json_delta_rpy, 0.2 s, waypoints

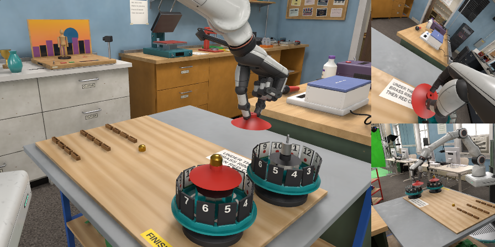R 765 188 214, 1 0 -100, 96 29 1, 10, tips 21 44 176, 22 86 178, 9 64 90, -14 61 79, -31 59 72. Base. Camera 335 -515 465, 29 89 -34, 95 -31 2

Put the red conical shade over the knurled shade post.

{"arm": {"position": {"x": 21.0, "y": -49.8, "z": 12.7}, "rotation": {"roll": 0.1, "pitch": -0.2, "yaw": 3.0}, "grip": 0.00, "thumb": {"thumb_x": 3.0, "thumb_y": 11.0, "thumb_z": -2.0}, "index": {"index_x": 1.2, "index_y": -9.8, "index_z": -2.8}, "middle": {"middle_x": -0.1, "middle_y": 0.0, "middle_z": -0.1}, "ring": {"ring_x": 0.1, "ring_y": -0.2, "ring_z": 0.1}, "little": {"little_x": 0.7, "little_y": -0.2, "little_z": 0.5}}, "base": {"forward": -0.2, "left": 0.1, "turn_left": 0.0}}
